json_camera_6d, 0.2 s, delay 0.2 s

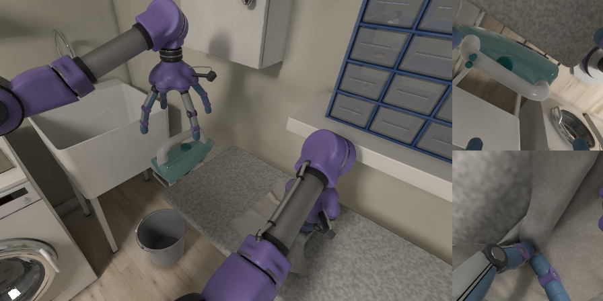R 209 213 651, 0 77 63, -71 -45 55, 0, tips 0 -3 178, 122 0 175, 0 15 177, -115 0 177. L -150 -102 730, -3 79 61, 59 51 -63, 195, tips 0 110 179, 110 0 179, 0 -110 179, -110 0 179. Camera 1463, 3 -79 -61
{"right": {"position": [0.209, 0.213, 0.651], "rotation": [-0.708, 0.446, -0.547, -0.706, -0.452, 0.546], "gripper": 0.000, "thumb": [0.000, -0.003, 0.178], "index": [0.122, 0.000, 0.175], "middle": [0.000, 0.015, 0.177], "ring": [-0.115, 0.000, 0.177]}, "left": {"position": [-0.150, -0.102, 0.730], "rotation": [0.806, -0.345, 0.481, 0.591, 0.507, -0.628], "gripper": 0.195, "thumb": [0.000, 0.110, 0.179], "index": [0.110, 0.000, 0.179], "middle": [0.000, -0.110, 0.179], "ring": [-0.110, 0.000, 0.179]}}

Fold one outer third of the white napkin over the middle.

{"right": {"position": [0.209, 0.211, 0.650], "rotation": [-0.708, 0.446, -0.547, -0.706, -0.453, 0.544], "gripper": 0.000, "thumb": [0.000, 0.009, 0.168], "index": [0.132, 0.000, 0.169], "middle": [0.000, -0.005, 0.164], "ring": [-0.121, 0.000, 0.174]}, "left": {"position": [-0.150, -0.102, 0.730], "rotation": [0.806, -0.345, 0.480, 0.591, 0.506, -0.628], "gripper": 0.195, "thumb": [0.000, 0.110, 0.179], "index": [0.110, 0.000, 0.179], "middle": [0.000, -0.110, 0.179], "ring": [-0.110, 0.000, 0.179]}}
